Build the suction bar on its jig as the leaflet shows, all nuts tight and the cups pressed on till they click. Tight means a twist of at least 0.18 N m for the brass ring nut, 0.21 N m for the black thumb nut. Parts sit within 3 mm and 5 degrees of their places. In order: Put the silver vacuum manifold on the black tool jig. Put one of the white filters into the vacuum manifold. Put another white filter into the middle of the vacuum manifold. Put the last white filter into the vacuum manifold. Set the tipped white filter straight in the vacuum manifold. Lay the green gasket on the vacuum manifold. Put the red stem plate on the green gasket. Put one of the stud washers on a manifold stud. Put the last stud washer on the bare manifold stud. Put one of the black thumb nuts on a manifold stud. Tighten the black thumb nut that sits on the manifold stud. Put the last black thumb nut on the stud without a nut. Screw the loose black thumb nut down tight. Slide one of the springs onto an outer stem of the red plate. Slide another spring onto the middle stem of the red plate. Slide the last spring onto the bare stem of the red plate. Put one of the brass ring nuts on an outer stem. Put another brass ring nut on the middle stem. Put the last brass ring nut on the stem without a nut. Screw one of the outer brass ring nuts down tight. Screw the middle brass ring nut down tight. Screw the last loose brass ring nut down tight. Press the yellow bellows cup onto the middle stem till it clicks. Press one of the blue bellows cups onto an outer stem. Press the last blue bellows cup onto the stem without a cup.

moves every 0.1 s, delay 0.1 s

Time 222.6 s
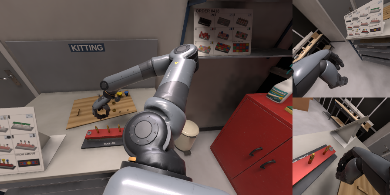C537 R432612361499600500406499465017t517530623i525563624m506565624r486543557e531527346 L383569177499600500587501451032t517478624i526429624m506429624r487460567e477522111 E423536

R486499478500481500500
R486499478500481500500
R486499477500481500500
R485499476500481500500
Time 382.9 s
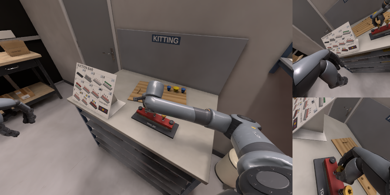C539 R497611372499600500500500600019t517528623i525564624m506565625r487541558e578584312 L396568304500600501500501400032t517478624i526429624m506429624r487460567e385522190 E483538

R500499500500513500500t500499500i500502500m500502500
R501500500500502499500t500499499i500503500m500502499
Rt500496500i500505500m500504500
Rt500496500m500504500r500500504
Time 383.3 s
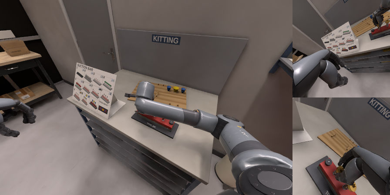C539 R497610372499600500521500598023t517526623i525566624m506567625r487540559e575585313 L396568304500600501500501400032t517478624i526429624m506429624r487460567e385522189 E483538

R500500500i500503501r500500505
R499500500i500502501r500500506
R500500500500498500500r500500504
R500501500500495500500
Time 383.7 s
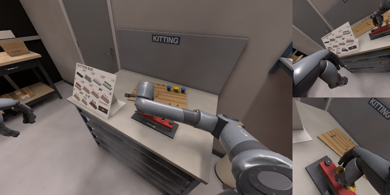C539 R497611372499600500521500598031t517523623i526570625m506571625r487540564e575585313 L396568304500600501500501400032t517478624i526429624m506429624r487460567e385522189 E483538

R500501500500479500500
R501501499499459500500r500500501
R502500498499448500500
R502500499500445501500e533479488
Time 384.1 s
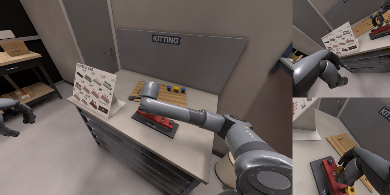C539 R498611372500600499478501598032t517523623i526571625m506571625r487540566e586581309 L396568304500600501500501400032t517478624i526429624m506429624r487460567e385522189 E483538

R501500499500446502500
R501499500500447502500
R501498500500447501500
R501498501500448501500
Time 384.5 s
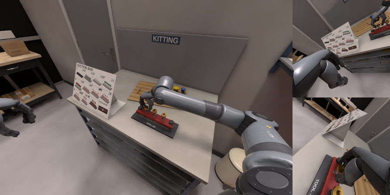C539 R498611371500600500420500560032t517522623i526571625m506571625r487540567e592574308 L396568304500600501500501400032t517478624i526429624m506429624r487460567e385522190 E483538

R500499501500447501500
R500499500500446501500
R500498500499445501500
R500498500499444500500i500498500m500499500
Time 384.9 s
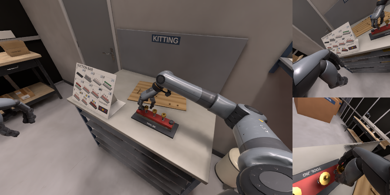C539 R498611372500600501401500485032t517522623i526571625m506571625r487540567e583572315 L396568304500600501500501400032t517478624i526429624m506429624r487460567e385522189 E483538

R500499500500444500500t500504501i499494500m500495500
R499499500500445500500
R499498500499460499500t500504500i500495500m500494500e460482513
R500498500t500501499i500498499m500499499
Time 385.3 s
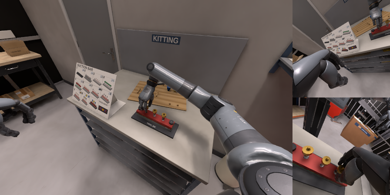C539 R499611372498600501444500417026t517525624i525567625m506568625r487540567e562569324 L396568304500600501500501400032t517478624i526429624m506429624r487460567e385522189 E483538

R501499500500511499500t501507498i500495498m500497498r500500499e511495499
R501500499500536500500t501514496i499491497m500494497r500500497 L502499500
R501500499500550500500t502522494i499488497m500491497
R501500499500554500500t504530489i499483495m500487495r500500497
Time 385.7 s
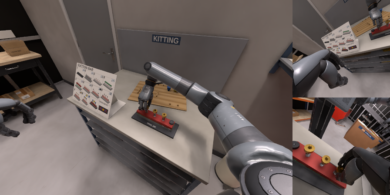C539 R498611372500600500436500424020t516528623i525565624m506565624r487540566e565566324 L396568304500600501500501400032t517478624i526429624m506429624r487460567e385522189 E483538

R500500499500553501500r500500497
R500500499500553501500t505526490m500486495r500500497
R499500499500553501500t505523492i499485496m500489496r500500497
R499500500500551501500t505519494i499487496m500491497r500500497e527499481
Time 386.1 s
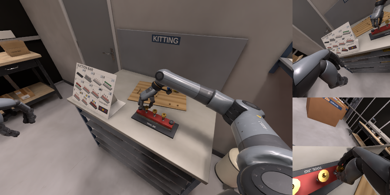C539 R498611372500600500400500493018t515530623i525565625m506564624r487540562e585568315 L396568304500600501500501400032t517478624i526429624m506429624r487460567e385522190 E483538

R499501499500550501500t504514496i499490497m500494498e515515484
R499501500500551500500t503510497i499492497m500495498r500501498e504525488
R499500500500553500500t502508498i499493498m500497499r500501498
R499500500501554500500t502507498
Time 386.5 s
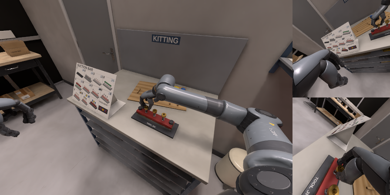C539 R498611372500600499423500563019t517529623i525565625m506564624r487540559e592573308 L396568304500600501500501400032t517478624i526429624m506429624r487460567e385522190 E483538

R499500501501554500500t502510498i499492498m500496499r500501499
R499499501501554500500t502513496i499490497m500495498e467516515
R499499501500554499500t501508498i500495499m500497499e461511518
R500499502500554499500t500501500i500500499m500501500r500499500
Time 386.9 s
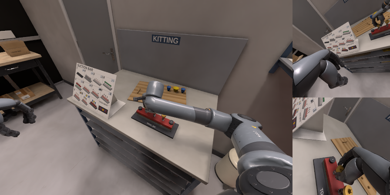C539 R498611372499600500491500600019t517528623i525565625m506564624r487542557e583581311 L396568304500600501500501400032t517478624i526429624m506429624r487460567e385522190 E483538

R500499501501543499500t500499500i500501500
Ri500503500m500503500
R500500500500494499500t501499500i500503501m500503500
R501500500500468500500t501498500i500504500m500503500e530489494
